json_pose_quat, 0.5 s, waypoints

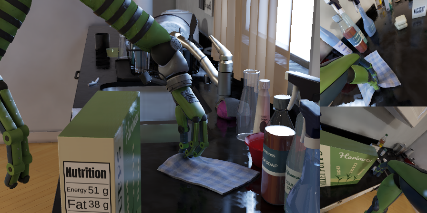R 571 3 1168, 0 0 -100, 100 0 0, 118, tips 15 -28 141, 23 110 144, 6 110 144. L 411 641 955, -10 -2 -100, -99 14 9, 4, tips 15 -32 146, 22 -50 143, 6 -53 143. Camera 1127 -333 1408, -61 75 -27, 78 63 0
{"right": {"position": [0.571, 0.003, 1.168], "rotation": [0.000, -0.707, -0.707, 0.002], "gripper": 0.118, "thumb": [0.015, -0.028, 0.141], "index": [0.023, 0.110, 0.144], "middle": [0.006, 0.110, 0.144]}, "left": {"position": [0.411, 0.641, 0.955], "rotation": [0.041, 0.654, -0.755, -0.025], "gripper": 0.004, "thumb": [0.015, -0.032, 0.146], "index": [0.022, -0.050, 0.143], "middle": [0.006, -0.053, 0.143]}}

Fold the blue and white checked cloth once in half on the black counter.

{"right": {"rotation": [0.000, -0.707, -0.707, 0.001]}, "left": {"position": [0.383, 0.589, 0.958], "rotation": [0.089, 0.779, -0.618, -0.052], "gripper": 0.000, "thumb": [0.016, -0.046, 0.145], "index": [0.021, -0.043, 0.140], "middle": [0.006, -0.047, 0.141]}}
